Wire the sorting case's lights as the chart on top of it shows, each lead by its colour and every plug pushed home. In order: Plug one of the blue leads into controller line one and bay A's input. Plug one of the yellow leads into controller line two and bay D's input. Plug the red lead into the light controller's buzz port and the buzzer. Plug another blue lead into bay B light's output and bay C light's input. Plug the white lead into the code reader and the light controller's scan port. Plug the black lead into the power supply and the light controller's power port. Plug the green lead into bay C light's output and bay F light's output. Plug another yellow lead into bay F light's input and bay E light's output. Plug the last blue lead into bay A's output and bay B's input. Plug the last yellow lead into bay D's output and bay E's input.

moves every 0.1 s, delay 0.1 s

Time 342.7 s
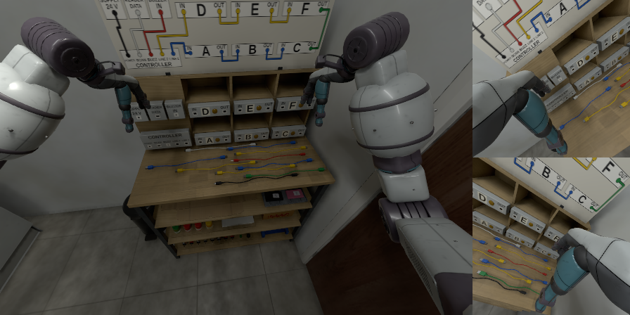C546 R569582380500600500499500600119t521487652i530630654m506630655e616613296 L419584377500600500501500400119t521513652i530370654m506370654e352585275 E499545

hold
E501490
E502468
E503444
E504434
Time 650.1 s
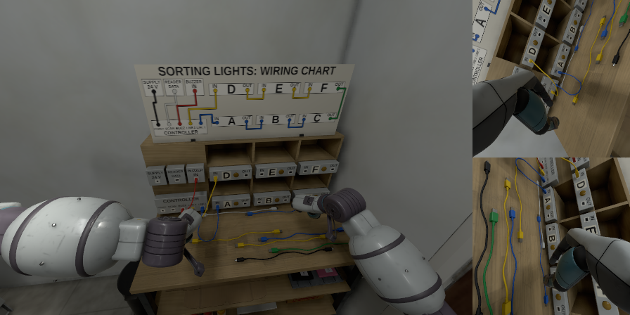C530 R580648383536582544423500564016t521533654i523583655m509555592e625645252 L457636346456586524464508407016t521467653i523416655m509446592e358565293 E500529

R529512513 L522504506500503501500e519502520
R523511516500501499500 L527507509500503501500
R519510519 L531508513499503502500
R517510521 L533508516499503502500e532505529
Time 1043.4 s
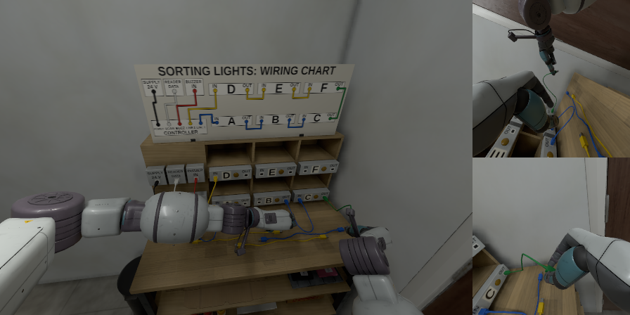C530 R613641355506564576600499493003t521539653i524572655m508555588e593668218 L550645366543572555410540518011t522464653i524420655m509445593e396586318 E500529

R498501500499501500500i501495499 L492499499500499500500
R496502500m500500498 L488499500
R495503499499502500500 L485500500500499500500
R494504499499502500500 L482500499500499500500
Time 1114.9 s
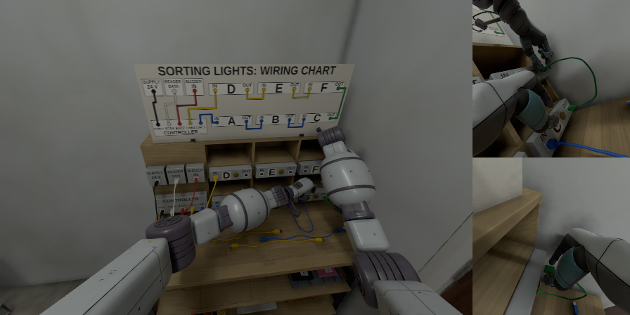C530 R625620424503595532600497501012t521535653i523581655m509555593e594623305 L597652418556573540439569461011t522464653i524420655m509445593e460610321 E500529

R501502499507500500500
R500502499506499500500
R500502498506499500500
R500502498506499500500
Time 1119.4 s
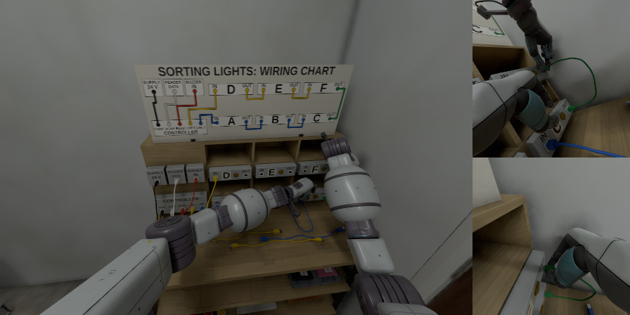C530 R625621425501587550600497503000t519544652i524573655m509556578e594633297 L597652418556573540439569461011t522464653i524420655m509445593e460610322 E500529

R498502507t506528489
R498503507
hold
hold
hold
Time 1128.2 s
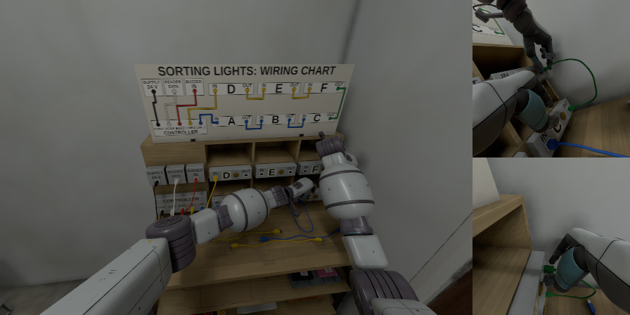C530 R625621425506586550600497493014t520534653i523582655m509554586e592632299 L597652418556573540439569461011t522464653i524420655m509445593e460609321 E500529

Rm500499504
Rm500500503
hold
hold
R500498499
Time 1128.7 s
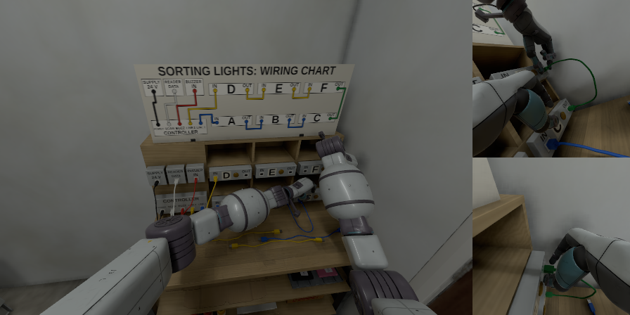C530 R625621425506586550600497493014t521534653i523582655m509554592e592632298 L597652418556573540439569461011t522464653i524420655m509445593e460609321 E500529

R500496498
R500493497
R500491496
R500490495
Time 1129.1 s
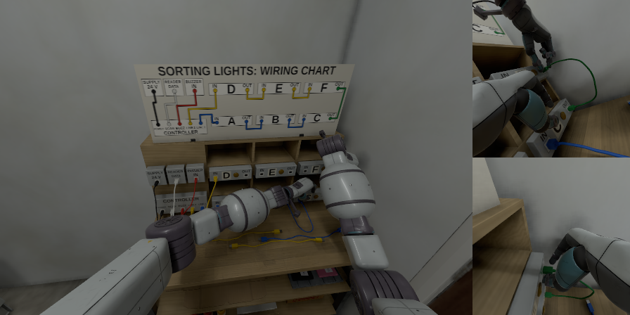C530 R625618424506586550600497493014t521534653i523582655m509554593e592632299 L597652418556573540439569461011t522464653i524420655m509445593e460609321 E500529

R499491493
R499491493
R499491493
R499492492
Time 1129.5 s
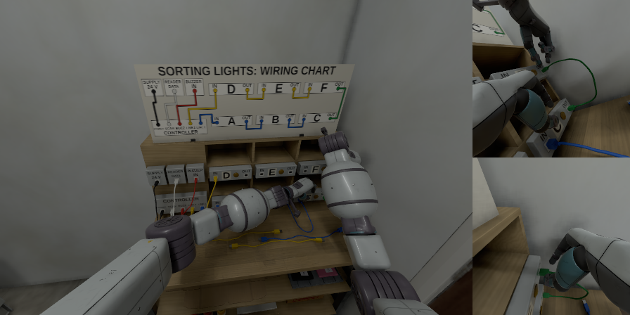C530 R625614421506586550600497493014t521534653i523582655m509554593e593632298 L597652418556573540439569461011t522464653i524420655m509445593e460609321 E500529

R498492492
R498493495
R499495497
hold
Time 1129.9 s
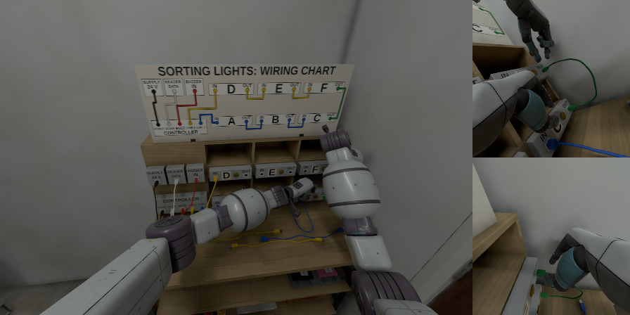C530 R624612418506586550600497493014t521534653i523582655m509554593e593632298 L597652418556573540439569461011t522464653i524420655m509445593e460609322 E500529

hold
R500500500
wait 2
L499500500
R499499499 L497499499
R498499498e504499499 L494499497
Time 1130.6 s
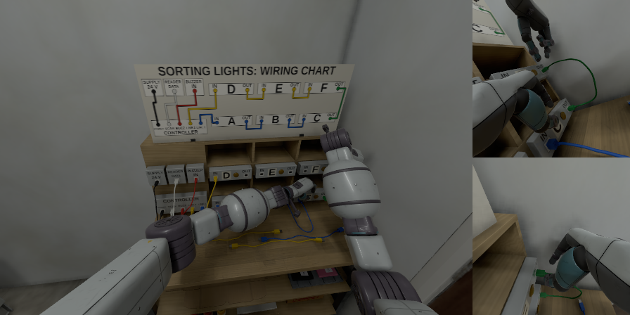C530 R624611418506586550600497493014t521534653i523582655m509554593e593632298 L597652418556573540439569461011t522464653i524420655m509445593e460610321 E500529

R497499497 L492498495500500501500
R496499495 L490498494
R494498494 L488496492501500501500
R494497494 L484497490501500502500
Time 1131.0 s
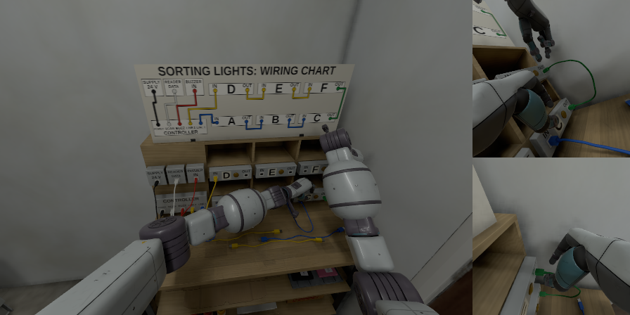C530 R622611417506586550600497493014t521534653i523582655m509554593e593633297 L593651416555573541438568461011t522464653i524420655m509445593e453611321 E500529

R493496493 L482495488501500502500
R492496491 L479494487500500502500
R490497490 L478494485500500503500
R489498489499498500500 L475493484501500503500
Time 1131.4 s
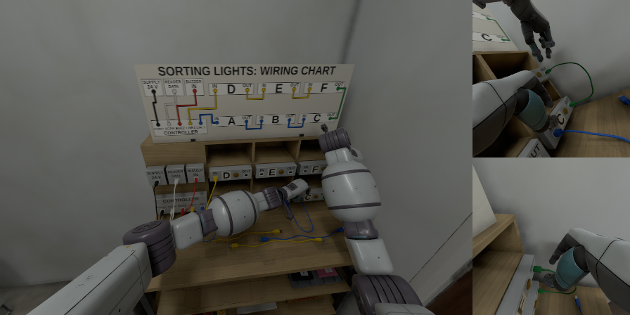C530 R619609413506586550600497493014t521534653i523582655m509554593e593634296 L585649411552574542436567462011t522464653i524420655m509445593e441613320 E500529

R489499489498497500500 L472494483501500503500
R489503489496494500500 L469496483501500503500
R488505489495491500500 L468496484501501503500
R487509488494489499500 L467497485501501504500
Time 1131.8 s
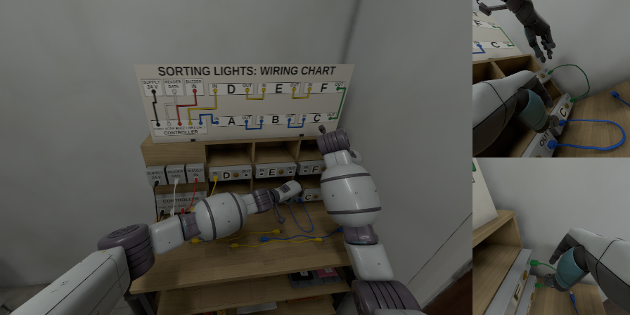C530 R614610408503588547600497500014t521534653i523582655m509554593e593637293 L573646404549576544433564463011t522464653i524420655m509445593e426614317 E500529

R487510488494488499500 L467496485501500504500
R488510489494488500500 L467497484500500504500
R489510489493488500500 L467498483500500504500
R488510489493487499500 L467497484501500504500
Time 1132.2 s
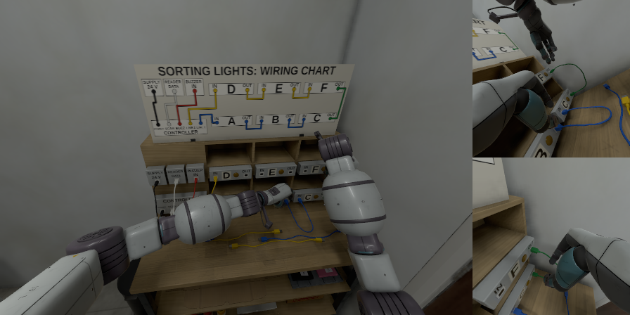C530 R608614403497592539598496517014t521534653i523582655m509554593e595640289 L558645397544578545430561464011t522464653i524420655m509445593e411612313 E500529

R487510489493487499500e509503491 L467498484501500504500e465488492
R487510489494488500500 L467498484501500503500
R488509490494488500500 L467497484501500503500
R487510490493488500500 L467499483500501504500
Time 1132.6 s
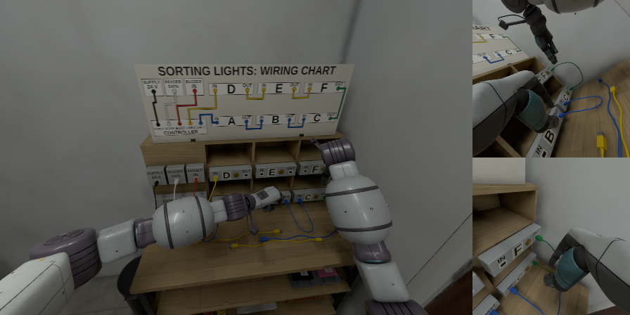C530 R603619398492595530594497535014t521534653i523582655m509554593e598642285 L544644390540579547427558465011t522464653i524420655m509445593e397609308 E500529

R487510491494488499500 L467498484500501504500
R486511492494488497500 L468498486501500504500
R485512493494488496500 L470501487501500504500
R484510493495488496500 L472500489501500503500
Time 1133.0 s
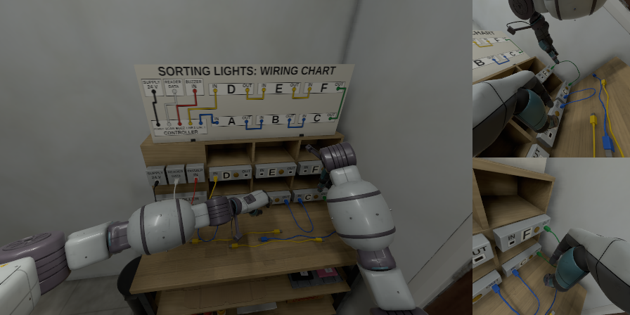C530 R598623394490597520587498550014t521534653i523582655m509554593e600643282 L531644384536580548424555465011t522464653i524420655m509445593e387605304 E500529

R484512493495488496500 L471500490500500503500
R484513494495489495500 L471501490500500504500
R484512495495489495500e507499496 L471499490501500504500
R483513494495488495500 L471500488501500503500
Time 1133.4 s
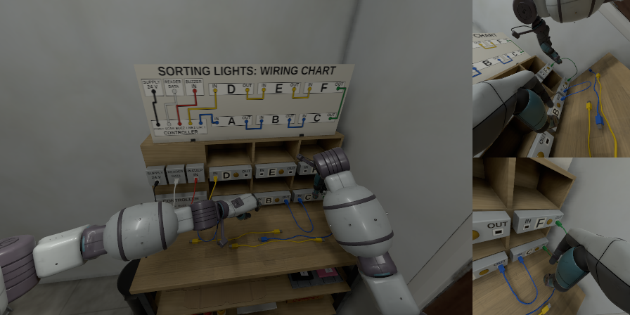C530 R591628391495599512577497564014t521534653i523582655m509554593e602644280 L519644380532581549421552466011t522464653i524420655m509445593e376601299 E500529

R485513494495488495500 L471500488501500503500e477485485
R485513494495488495500 L471500488500500503500
R484513494495489495500 L471500489500500503500
R484514494494489495500 L471502489500500504500
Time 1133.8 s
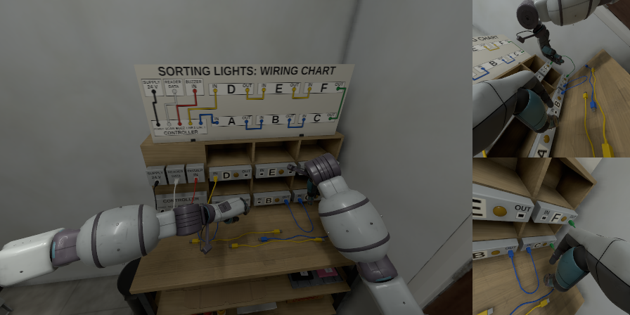C530 R584634388503600503563496578014t521534653i523582655m509554593e605644278 L504643374528581551419549467011t522464653i524420655m509445593e364594290 E500529

R483514495494488495500 L472501488501500504500
R483513495495488495500 L472500489501500503500
R483514494496489495500 L473501489501500503500
R482514495496489495500 L476500491
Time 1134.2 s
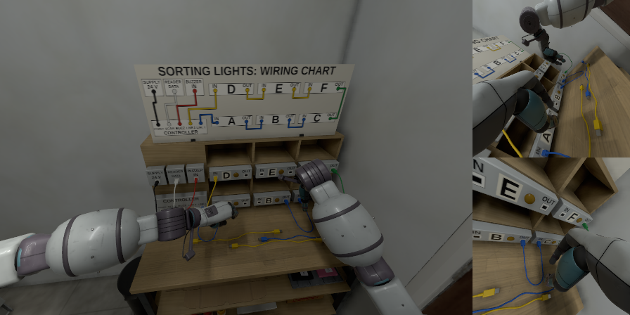C530 R577640385511599496548498587014t521534653i523582655m509554593e605644277 L492644370524582552417545467011t522464653i524420655m509445593e356589282 E500529

R481515496497489494500 L480500492500500502500
R481516498498489493500 L483501494500500502500
R480517498499489493500 L485501495500500502500
R480516498500489493500 L485500495500500502500
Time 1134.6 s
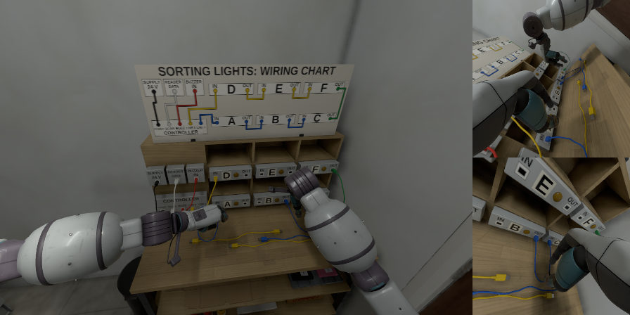C530 R569646384521598495533498594014t521534653i523582655m509554593e605644276 L484644366522582553416543468011t522464653i524420655m509445593e351586277 E500529

R480516498500488493500 L485499495500500502500
R480516498499488492500 L485500495501499502500
R480517498499489492500e502499500 L485501495
R481517498500489493500 L485502495500500502500
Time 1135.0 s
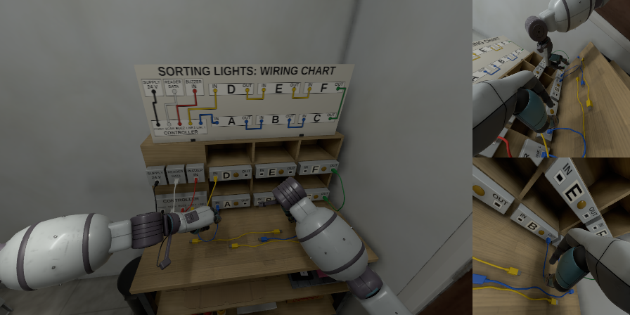C530 R561653383533594498517496599014t521534653i523582655m509554593e606645275 L477644364519582554415541468011t522464653i524420655m509445593e347583272 E500529

R482516498500489493500 L485501496
R483515497499490494500 L488501497500500502500
R485513497499492495500 L489502497
R487512498500493496500 L491501497500500501500
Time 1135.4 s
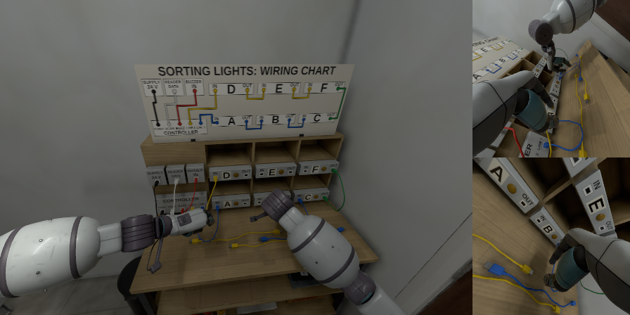C530 R554659383543590503501496600014t521534653i523582655m509554593e606645275 L471645363517582554414539468011t522464653i524420655m509445593e345580268 E500529

R489514499500494497500 L493502497
R492514500500496498500 L496501498
R494514500500498499500 L498500499
R496512500 L499500500
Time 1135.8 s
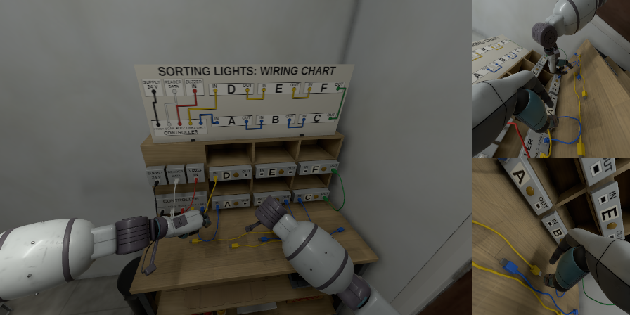C530 R550664382546588506494496600014t521534653i523582655m509554593e605646274 L469645362517582554414539468011t522464653i524420655m509445593e344579267 E500529

R496510499
R497506499
R499504500
R500502500
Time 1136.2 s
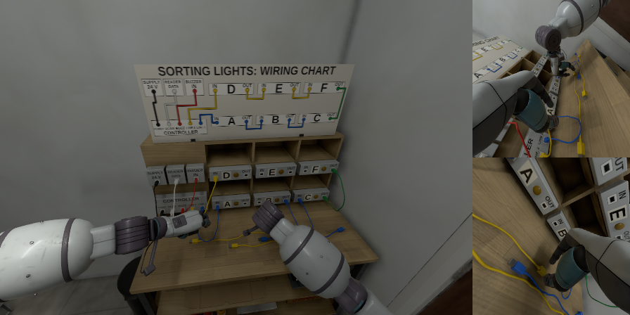C530 R549669382547588506493496600014t521534653i523582655m509554593e604647273 L469645362517582554413538468011t522464653i524420655m509445593e343579266 E500529

hold
hold
hold
R500502500t500501500
R500504500t501505499i501496499m500500499
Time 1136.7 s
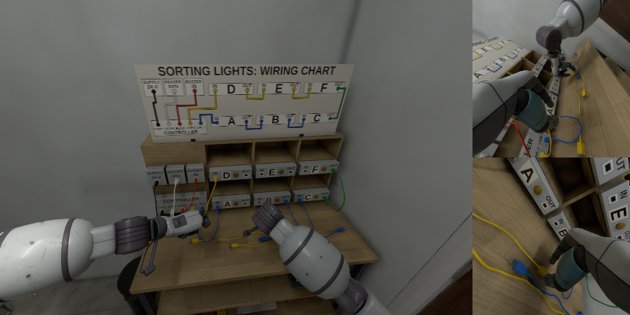C530 R549669382546588506493496600014t521534653i523582655m509554593e604647273 L469645362517582554413538468011t522464653i524420655m509445593e343579266 E500529

R500505500500501499500t500501500i500499500m500501500
R500505500t500504499i500496499m500500499
R500505500500501500500t501508498i501493498m500500496
R501505499t500498501i500501501m500500501
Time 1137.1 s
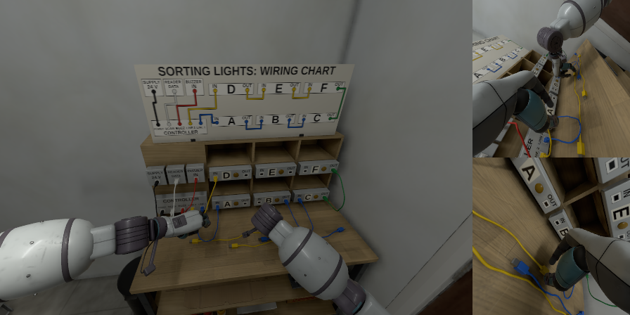C530 R549671382547588506494496600008t521538652i523579654m509554592e603648272 L469645362517582554413538468011t522464653i524420655m509445593e343579266 E500529

R501505500
R500504500 L500500500501500501500
R500504500
R500503500t500499500e502499500 L500500500500500500500
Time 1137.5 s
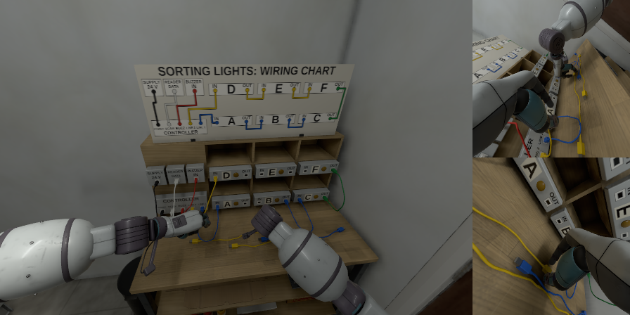C530 R549673382547588506495496600012t521535653i523581655m509554593e603648272 L468645362516582555413538468011t522464653i524420655m509445593e343579266 E500529

R500503500
R500502501
R500502500
R500501500
